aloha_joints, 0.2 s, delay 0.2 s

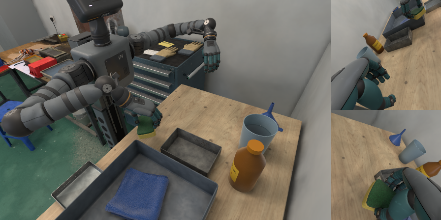R joints 96 69 -82 132 -93 63 -158, 372 -128 136, 0 0 -100, 72 69 0, 47, tips 16 15 125, 21 76 125, 4 77 125, -13 74 122, -28 73 109. L joints 77 83 -61 93 126 -73 -50, 419 300 172, 10 -18 -98, -50 84 -21, 36, tips 15 -21 124, 21 -73 126, 4 -72 126, -13 -73 121, -28 -75 109. Torso joints 736. Camera 741 -482 628, -46 60 -65, 82 57 -6
[1.335, 1.454, -1.069, 1.631, 2.204, -1.269, -0.877, 0.38, 0.015, -0.021, 0.124, 0.021, -0.073, 0.126, 0.004, -0.072, 0.126, -0.013, -0.073, 0.121, -0.028, -0.075, 0.109, 1.670, 1.201, -1.436, 2.302, -1.630, 1.107, -2.750, 0.49, 0.016, 0.015, 0.125, 0.021, 0.076, 0.125, 0.004, 0.077, 0.125, -0.013, 0.074, 0.122, -0.028, 0.073, 0.109, 0.736]

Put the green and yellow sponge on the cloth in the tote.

[1.335, 1.454, -1.069, 1.631, 2.204, -1.268, -0.878, 0.38, 0.015, -0.020, 0.124, 0.021, -0.073, 0.126, 0.004, -0.072, 0.126, -0.013, -0.072, 0.122, -0.028, -0.074, 0.109, 1.676, 1.201, -1.430, 2.296, -1.620, 1.122, -2.740, 0.34, 0.015, 0.019, 0.124, 0.021, 0.074, 0.125, 0.004, 0.076, 0.124, -0.013, 0.072, 0.121, -0.028, 0.073, 0.109, 0.737]
